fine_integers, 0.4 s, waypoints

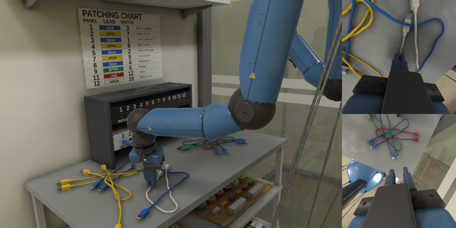R 383 -339 261, 39 7 -92, 56 -81 17, 24. L 469 227 19, 12 -23 -96, -89 -46 0, 3. Base. Camera -139 761 437, 67 -70 -24, -73 -69 -4
38293,-33905,26114,28734,9558,6141,2410,46879,22735,1899,25472,-15531,3431,329,0,0,0

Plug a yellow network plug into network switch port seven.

38318,-33927,26096,28736,9555,6133,2410,45318,24274,7199,23832,-17682,3181,0,-14,-4,0
